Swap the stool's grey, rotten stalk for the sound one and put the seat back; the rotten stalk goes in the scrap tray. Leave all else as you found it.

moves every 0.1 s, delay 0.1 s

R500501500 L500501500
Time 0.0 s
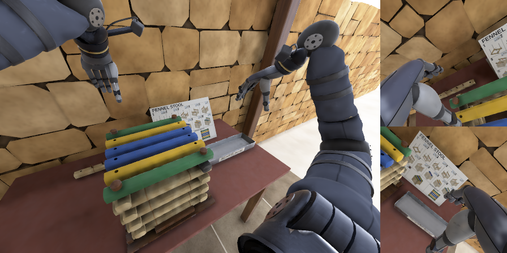C534 R557546362500600500443500582096t515488623i521606624m504606625r487607622l472604602e608563315 L438534351500600500557500418096t515512623i521394624m504394625r487393622l472396602e419514263 E465534

B497500504
B488500515
B477499531
R500499496 L500499495 B466499545
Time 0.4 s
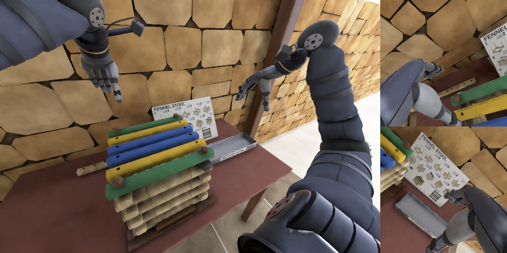C534 R557547362500600499443500582096t515488623i521606624m504606625r487607622l472604602e608563314 L438534351500600499557500418096t515512623i521394624m504394625r487393622l472396602e419514261 E465534

R499498495 L499498494 B457498556
R499499497 L499499496 B450497565
B445496571
R500501500 B443496572
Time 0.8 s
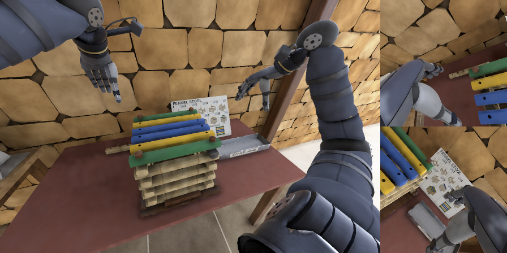C534 R557546362500600500443500582096t515488623i521606624m504606625r487607622l472604602e608562315 L438534351500600500557500418096t515512623i521394624m504394625r487393622l472396602e419514262 E465534

B445496570
B449497565
B454497557
B462498548
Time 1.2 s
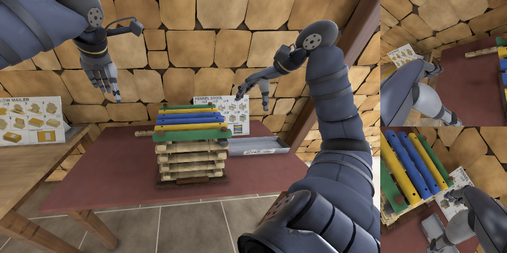C534 R557546362500600500443500582096t515488623i521606624m504606625r487607622l472604602e608562316 L438534351500600500557500418096t515512623i521394624m504394625r487393622l472396602e418514263 E465534

R501502501 B473499535
L500502502 B484499519
R500502503 B495500505
R501502503 L501503504 B503500491
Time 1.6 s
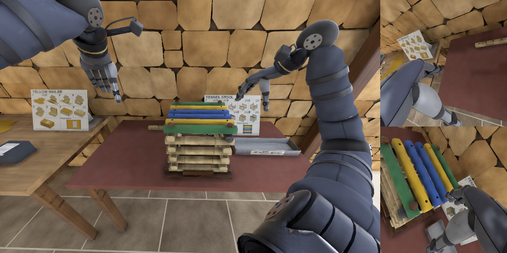C534 R557546362500600500443500582096t515488623i521606624m504606625r487607622l472604602e608562316 L438534351500600500557500418096t515512623i521394624m504394625r487393622l472396602e418514263 E465534

L501502503 B509499479
B512499467
R501501499 L502501500 B516499457
R501501499 L502501500 B519499447
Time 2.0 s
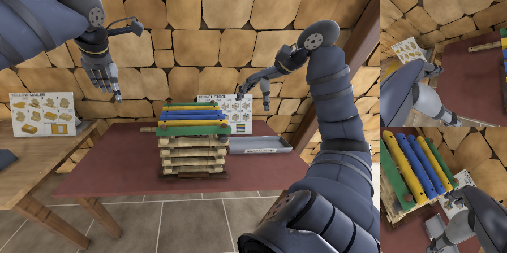C534 R557546362500600500443500582096t515488623i521606624m504606625r487607622l472604602e608563315 L438534351500600500557500418096t515512623i521394624m504394625r487393622l472396602e419514263 E465534

R501501500 B522498438
R501502501 B524498431
L501501501 B526498428
B527498426
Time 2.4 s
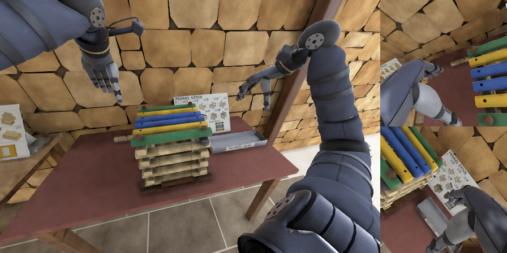C534 R558546362500600500443500582096t515488623i521606624m504606625r487607622l472604602e608563315 L439534351500600500557500418096t515512623i521394624m504394625r487393622l472396602e419514263 E465534

B526498424
B525498426
B524498430
B522498437
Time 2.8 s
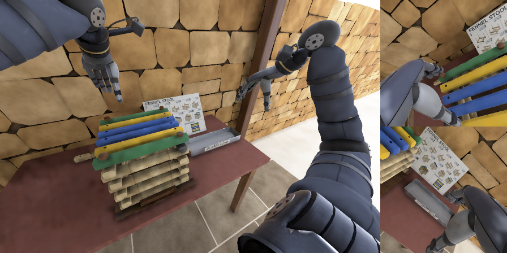C534 R558546362500600500443500582096t515488623i521606624m504606625r487607622l472604602e608563315 L439534351500600500557500418096t515512623i521394624m504394625r487393622l472396602e419514263 E465534

B519499445
B516499454
B512499464
R499500499 B508499475
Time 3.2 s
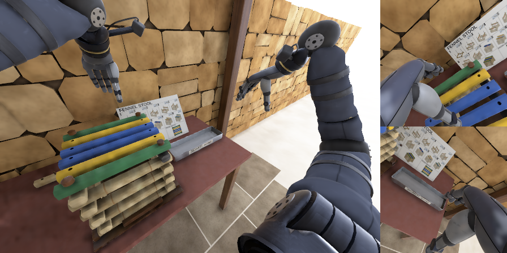C534 R558546362500600500443500582096t515488623i521606624m504606625r487607622l472604602e608563315 L439534351500600500557500418096t515512623i521394624m504394625r487393622l472396602e419514262 E465534

L499500498 B504499488
R498500499
hold
L499501499
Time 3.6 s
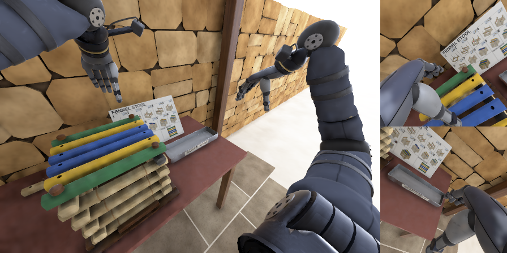C534 R557546362500600500443500582096t515488623i521606624m504606625r487607622l472604602e608563315 L438534351500600500557500418096t515512623i521394624m504394625r487393622l472396602e419514263 E465534

hold
hold
hold
hold
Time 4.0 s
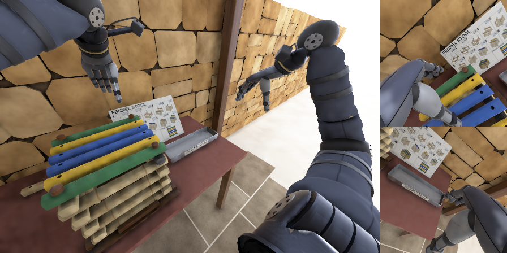C534 R557546362500600500443500582096t515488623i521606624m504606625r487607622l472604602e608562315 L438534351500600500557500418096t515512623i521394624m504394625r487393622l472396602e419514262 E465534

B500500500 E501500
E514505
E542514
E575525
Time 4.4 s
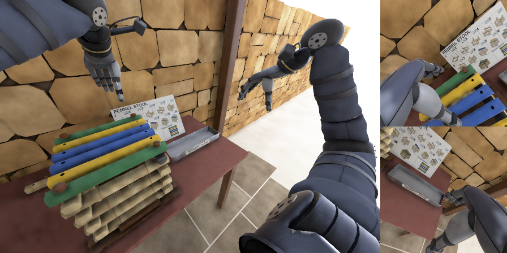C535 R565546359500600500447500585096t515488623i521606624m504606625r487607622l472604602e613562309 L445533355500600500553500415096t515512623i521394624m504394625r487393622l472396602e421513267 E469535

E600533
E607535
E592530
E561520
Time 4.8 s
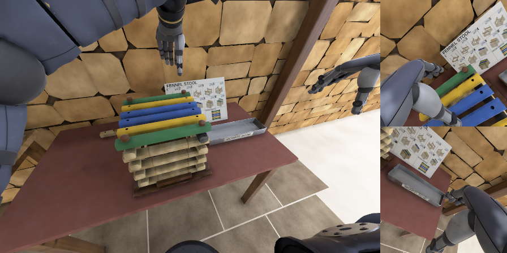C543 R613543322500600500487500599096t515488623i521606624m504606625r487607622l472604602e636559257 L502530368500600500513500401096t515512623i521394624m504394625r487393622l472396602e444510298 E493543

hold
hold
hold
hold
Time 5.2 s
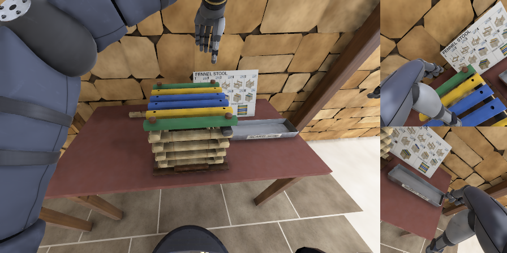C545 R622542310500600500498500600096t515488623i521606624m504606625r487607622l472604602e638558243 L517530367500600500502500400096t515512623i521394624m504394625r487393622l472396602e452510304 E499545

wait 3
Lr500501500
Li501500500m501500500r500518501l500505503
Li502500500r501547490l503533506
Li502500500m502500500r502562461l507560489
Lr502543450l507556460
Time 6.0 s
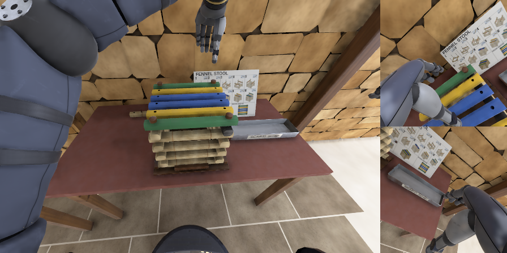C545 R622542310500600500498500600096t515488623i521606624m504606625r487607622l472604602e638558243 L517530367500600500502500400096t515512623i523395624m505394625r488430617l474419609e452510304 E499545

Lr501516459l502528455
Ll500503472
Lr501500494
Lr501500498l501500496
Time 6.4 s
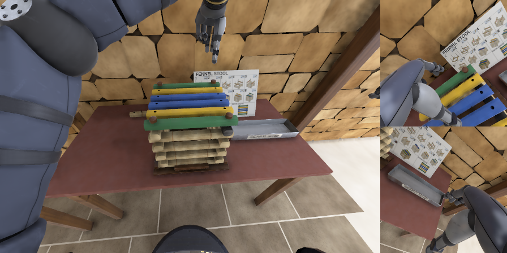C545 R622542310500600500498500600096t515488623i521606624m504606625r487607622l472604602e638558243 L517530367500600500502500400096t515512623i523394624m506394625r489459568l478460563e452510304 E499545

Rr500499500
Ri501500500m501500500r500482501l500495503 Lr500500499
Ri502500500r501452490l503467506
Ri502500500m502500500r502438461l507440489
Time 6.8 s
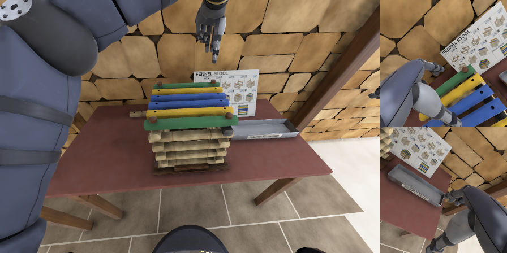C545 R622542310500600500498500600096t515488623i522605624m504606625r488594623l472600604e638558243 L517530367500600500502500400096t515512623i523394624m506394625r490460566l479461560e452510304 E499545

Rr502458450l507444460
Rr501484463l502472455
Rr501498482l501495473
hold
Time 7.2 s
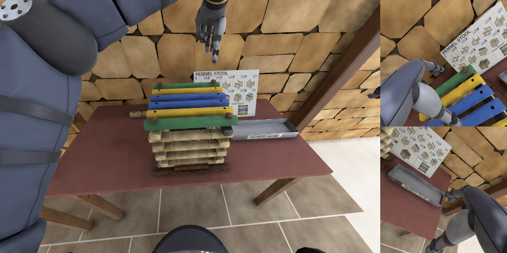C545 R622542310500600500498500600096t515488623i523606624m506606625r490540573l478538566e638558243 L517530367500600500502500400096t515512623i523394624m506394625r490460566l479461560e452510304 E499545

Rr500500495l501500498
Rr500500498l501500498
R499502501500499500500r500500498
R498503502500498501500l500500498
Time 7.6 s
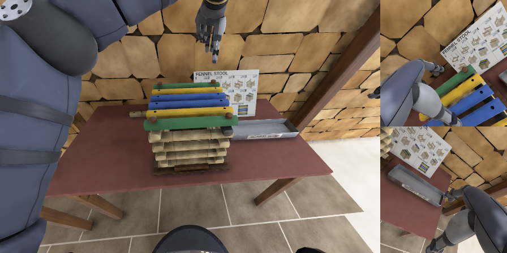C545 R622542310500600500498500600096t515488623i523606624m506606625r490540567l479538562e638558243 L517530367500600500502500400096t515512623i523394624m506394625r490460566l479461560e452510304 E499545

R498504504499496502500
R497505505499495503500e499503505
R496506507500494503500l500501499e499505506
R495507508500492503500e499505507
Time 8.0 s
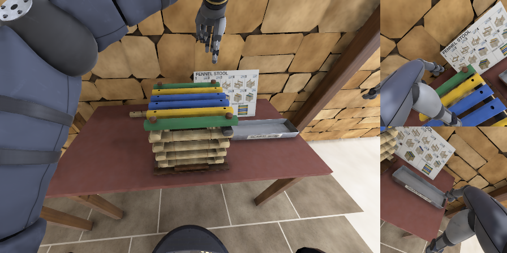C545 R621544312497600499491501600096t515488623i523606624m506606625r490540566l479538560e638560244 L517530367500600500502500400096t515512623i523394624m506394625r490460566l479461560e452510304 E499545

R494508510500491504500e499504507
R493507511500490505500e499503507
R491508512500489505500e498506510
R490508514501488505500e498505511
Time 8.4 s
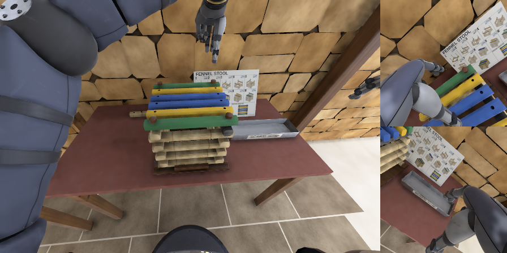C545 R618546316491600498477500597096t515488623i523606624m506606625r490540566l479539560e638561247 L517530367500600500502500400096t515512623i523394624m506394625r490460566l479461560e452509304 E499545

R488507516501487506500e498503511
R486507517502487506500e497504514
R485505518503487506500e497504514
R483504519503486506500e497501515
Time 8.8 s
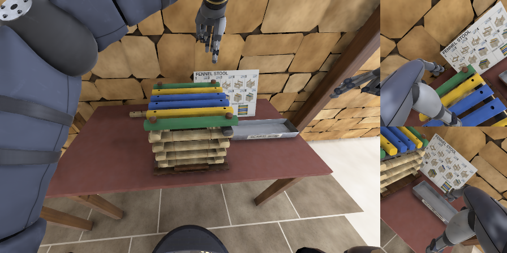C545 R612549323483599497459496591096t515488623i523606624m506606625r490540566l479539560e637563253 L517530367500600500502500400096t515512623i523394624m506394625r490460566l479461560e452510304 E499545

R482503519503486506500e496500518
R481501520503486505500e496497517
R480501520504486505500e496495517
R480499520505487505500e496494516
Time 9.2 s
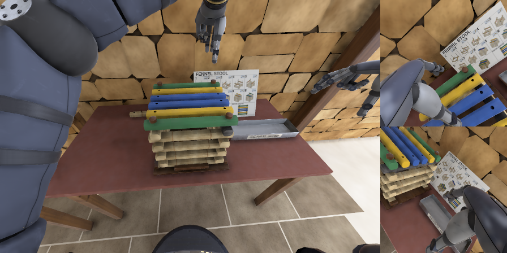C545 R604550331476597496441488580096t515488623i523606624m506606625r490540566l479539560e635561260 L517530367500600500502500400096t515512623i523394624m506394625r490460566l479461560e452510304 E499545

R480498520505487505500e496491515
R480496520505488504500e495490517
R481494519505489503500e495489515
R482493518505491503500e496486513
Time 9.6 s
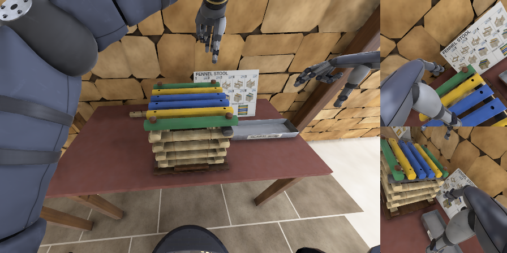C545 R595548340470595498428479566096t515488623i523606624m506606625r490540566l479539560e632557268 L517530367500600500502500400096t515512623i523394624m506394625r490460566l479461560e452510304 E499545

R483492517506492502500e496485512
R485492516506492502500e495484511 Le499500500
R487492515505493501500e496483509 Le500500500
R489491515505495500500e495482508
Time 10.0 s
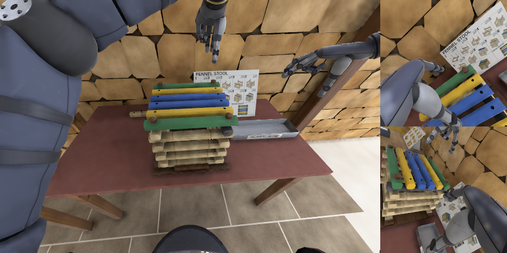C545 R588544348467595501421472554096t515488623i523606624m506606625r490540566l479539560e630550273 L517530367500600500502500400096t515512623i523394624m506394625r490460566l479461560e452510304 E499545

R491491514506496500500e496482506
R493490512506497500500e496484506
R494490510505498500500e496486505
R496491509505498499500e497485501
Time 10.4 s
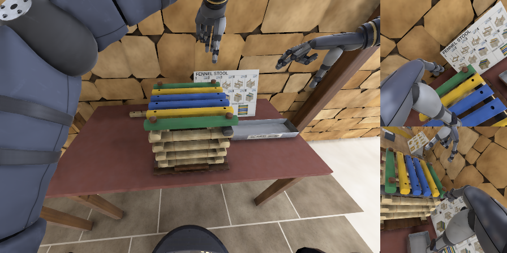C545 R584540354467594507418468547096t515488623i523606624m506606625r490540566l479539560e628543276 L517530367500600500502500400096t515512623i523394624m506394625r490460566l479461560e452510304 E499545

R498492509505499499500e497485502
R499492507504499499500e497487501
R500493506503500499500e498489499
R501494505503500499500e498492501
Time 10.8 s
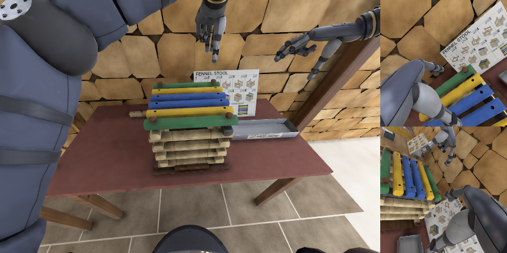C545 R584536357469594512416467543096t515488623i523606624m506606625r490540566l479539560e627537276 L517530367500600500502500400096t515512623i523394624m506394625r490460566l479461560e452509304 E499545

R501496504e498493500
R500497503502500500500e499494499
hold
R500500500
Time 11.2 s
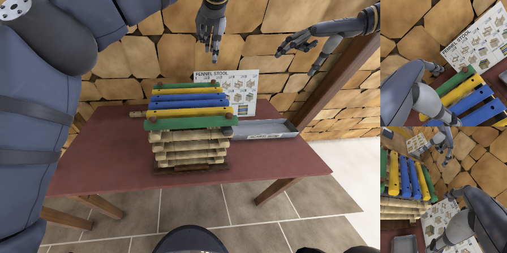C545 R584534359469594515416466542096t515488623i523606624m506606625r490540566l479539560e626535276 L517530367500600500502500400096t515512623i523394624m506394625r490460566l479461560e452510304 E499545

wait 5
R499501500
hold
hold
hold
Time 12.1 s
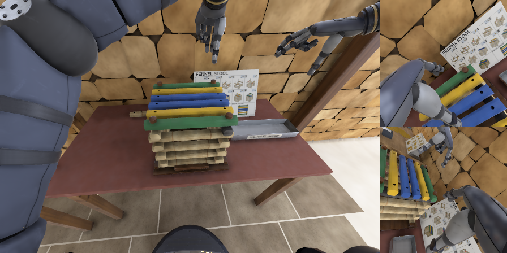C545 R584534359469594515416466542096t515488623i523606624m506606625r490540566l479539560e626535276 L517530367500600500502500400096t515512623i523394624m506394625r490460566l479461560e452510304 E499545

R500501499
L501501499499500499500
L503502498499500497500
L506503497498501494500e495500500
L507504496497501492500e494499500
L509503494495501490500e493500501
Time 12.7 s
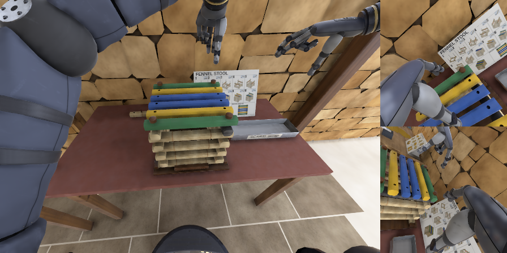C545 R584534359469594515416466542096t515488623i523606624m506606625r490540566l479539560e626535276 L520530366506600498501497400096t515512623i523394624m506394625r490460566l479461560e450509304 E499545

L511503492494501488500e492500501
L513503491493501486500e490500501
L515502489492500484500e489501501
L516501487490499482500e488501501
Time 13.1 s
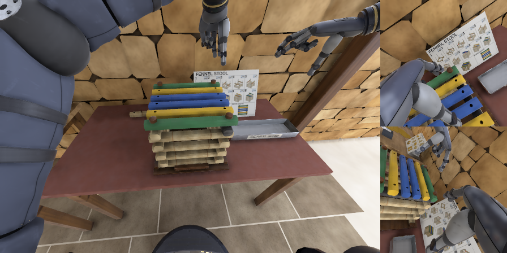C545 R584534359469594515416466542096t515488623i523606624m506606625r490540566l479539560e627535276 L526531362525596488499488401096t515512623i523394624m506394625r490460566l479461560e446510305 E499545

L516499485488499480500e486501500
L516495483486498478500e485501500
L516491482483497476500e484501500
L516488481481496475500e483502501
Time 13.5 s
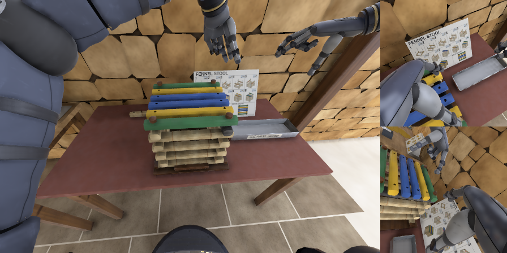C545 R584534359469594515416466542096t515488623i523606624m506606625r490540566l479539560e627535276 L534529355553580472495471405096t515512623i523394624m506394625r490460566l479461560e440510305 E499545

L514484481479495474500e482502501
L512480482477494474500e481503500
L508475485474492473500e480503499
L504471488470491472500e479503498
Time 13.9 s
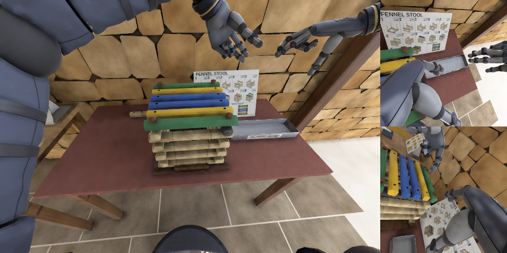C545 R584534359469594515416466542096t515488623i523606624m506606625r490540566l479539560e627535276 L541520346580543458486445418096t515512623i523394624m506394625r490460566l479461560e432511304 E499545

L500468492468490472500e478504498
L495466498465489472500e478505498
L489466504463488472500e478505497
L484469511460487473500e477506496
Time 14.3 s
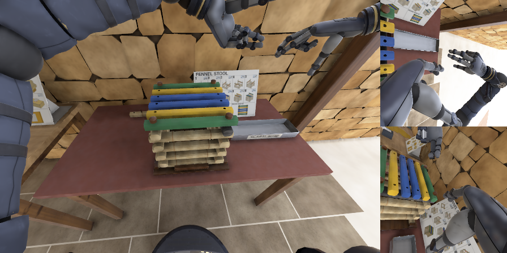C545 R584534359469594515416466542096t515488623i523606624m506606625r490540566l479539560e627535276 L541503344593485466468421448096t515512623i523394624m506394625r490460566l479461560e423513303 E499545

L479472518458487474500e478506496
L473478524456486474500e477506495
L468485529455486475500e477507494
L464493533454486475500e477507493
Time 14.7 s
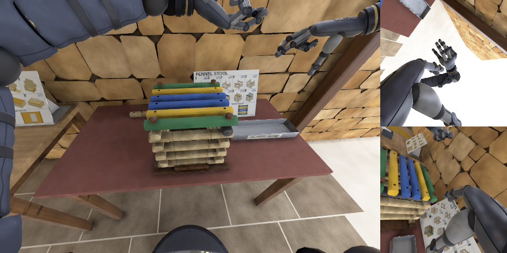C545 R584534359469594515416466542096t515488623i523606624m506606625r490540566l479539560e627535276 L531490355580441510442419492096t515512623i523394624m506394625r490460566l479461560e413515301 E499545

L459499536454485475500e477506492
L454503537455485475500e477506491
L449505535456484475500
L446507532458484475500
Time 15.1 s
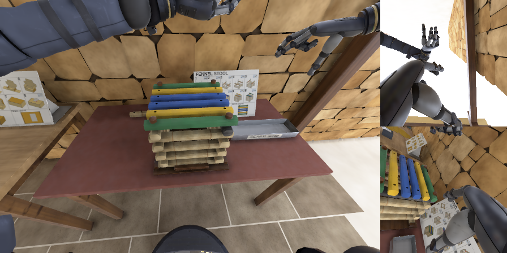C545 R584534359469594515416466542096t515488623i523606624m506606625r490540566l479539560e627535276 L511489372548443567414453521096t515512623i523394624m506394625r490460566l479461560e403517297 E499545

L445509527461484476500
L444514522462485477500e479504487
R500501500 L445519515463486478500e478506486
L445524510463486479500e479507485
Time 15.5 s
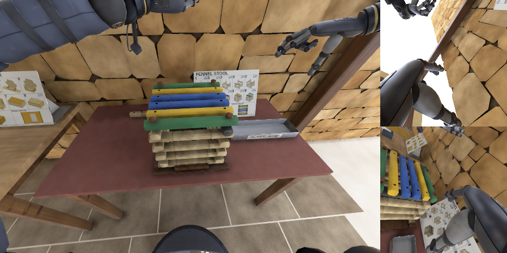C545 R584534359469594515416466542096t515488623i523606624m506606625r490540566l479539560e627535276 L485496385514483598401499514096t515512623i523394624m506394625r490460566l479461560e394519291 E499545

L443527505464486480500e478508483
L440529500465486481500e477510482
L438530494466487483500
L439532488467488484500
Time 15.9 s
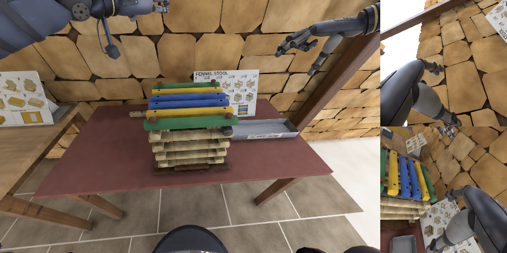C545 R584534359469594515416466542096t515488623i523606624m506606625r490540566l479539560e627535276 L459510386496535594405529485096t515512623i523394624m506394625r490460566l479461560e384523283 E499545

L443531481469490485500
L449529476471492486500
L455525471473495487500
L463522468475497488500
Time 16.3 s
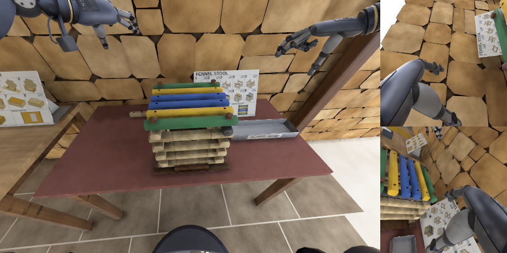C545 R584534359469594515416466542096t515488623i523606624m506606625r490540566l479539560e627535276 L436524376497573568417536458096t515512623i523394624m506394625r490460566l479461560e375529273 E499545

L469518467478499488500
L475514467480501489500
L479511468483502490500
L483507471485503491500
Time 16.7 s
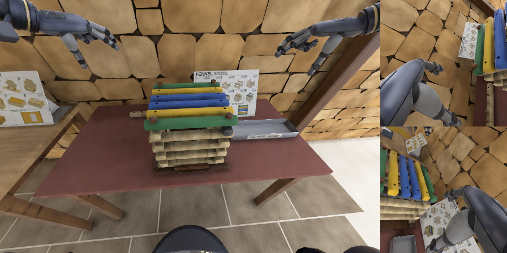C545 R584534359469594515416466542096t515488623i523606624m506606625r490540566l479539560e627535276 L424532360512590542423535446096t515512623i523394624m506394625r490460566l479461560e369535265 E499545

L486505474487503492500
L489504477490503494500
L491503481492502495500
L493502485494502496500
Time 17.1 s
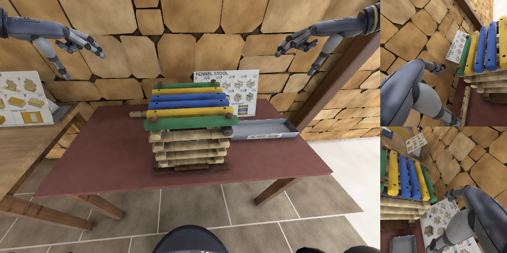C545 R584534359469594515416466542096t515488623i523606624m506606625r490540566l479539560e627535276 L418534348523594526425534444096t515512623i523394624m506394625r490460566l479461560e367538260 E499545

L495501489496502497500
L498501494
hold
hold
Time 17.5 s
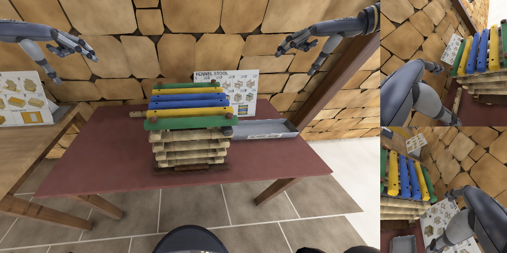C545 R584534359469594515416466542096t515488623i523606624m506606625r490540566l479539560e627535276 L417534344527594521425534444096t515512623i523394624m506394625r490460566l479461560e366539258 E499545

hold
hold
hold
L500502500
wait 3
